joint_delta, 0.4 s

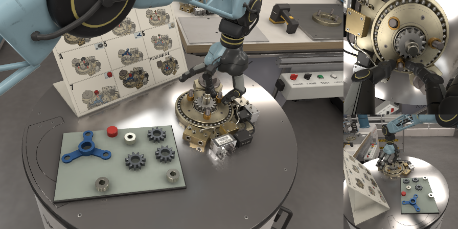R joints -34 60 14 56 -14 65 -88, 745 570 49, 1 0 -100, -70 71 0, 18, tips 0 -22 175, 30 124 156, 0 19 177, -30 126 155. Torso joints 624. Base. Camera 508 -99 584, 10 73 -67, 99 -8 7

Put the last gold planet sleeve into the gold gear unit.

R507453511527500522479505t500497499i500501500m500503499r500500501
